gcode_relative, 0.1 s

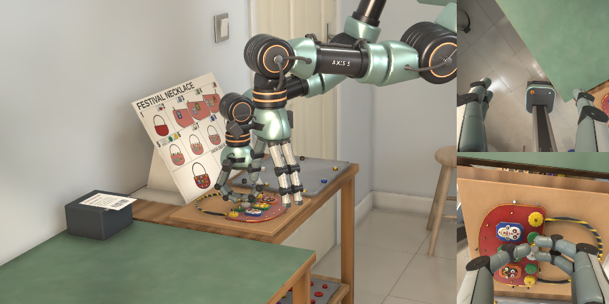R 476 -313 40, 0 0 -100, 72 -69 0, 4, tips 0 -11 129, 12 10 131, -12 9 131. L 615 135 243, 0 0 -100, 0 -100 0, 126, tips 0 75 145, 12 -74 147, -12 -74 147. Base. Camera 1195 1283 699, -38 -88 -29, -91 41 -4

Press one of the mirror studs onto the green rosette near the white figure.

T1 G91 G1 X0.8 Y0.2 Z-1.1 A0.0 B0.0 C0.0 S0.0
T2 G91 G1 X-0.4 Y-0.1 Z0.2
